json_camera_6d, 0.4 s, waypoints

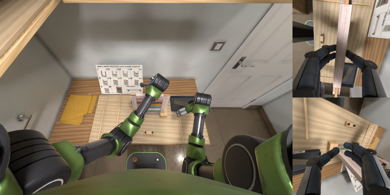R 237 118 834, -53 47 71, -80 0 -60, 10, tips 0 -13 143, 12 14 145, -12 15 145. L 23 -13 813, -20 53 82, -1 -84 54, 16, tips 0 16 144, 12 -17 146, -12 -18 146. Base. Head 0 60. Camera 1042, 0 -49 -87
{"right": {"position": [0.237, 0.118, 0.834], "rotation": [0.277, 0.882, -0.380, -0.802, -0.005, -0.597], "gripper": 0.010, "thumb": [0.000, -0.013, 0.143], "index": [0.012, 0.014, 0.145], "middle": [-0.012, 0.015, 0.145]}, "left": {"position": [0.023, -0.013, 0.813], "rotation": [-0.981, -0.097, -0.171, -0.011, -0.841, 0.541], "gripper": 0.016, "thumb": [0.000, 0.016, 0.144], "index": [0.012, -0.017, 0.146], "middle": [-0.012, -0.018, 0.146]}, "base": [0.000, 0.000, 0.000], "head": [0.000, 1.052]}

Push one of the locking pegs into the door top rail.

{"right": {"position": [0.154, 0.166, 0.875], "rotation": [0.352, 0.771, -0.530, -0.895, 0.110, -0.433], "gripper": 0.020, "thumb": [0.000, -0.019, 0.146], "index": [0.012, 0.018, 0.147], "middle": [-0.012, 0.018, 0.147]}, "left": {"position": [0.021, -0.006, 0.825], "rotation": [-0.981, -0.095, -0.169, -0.011, -0.841, 0.540], "gripper": 0.001, "thumb": [0.000, -0.002, 0.136], "index": [0.012, 0.001, 0.138], "middle": [-0.012, -0.001, 0.140]}, "base": [0.000, 0.000, 0.000], "head": [0.001, 1.052]}
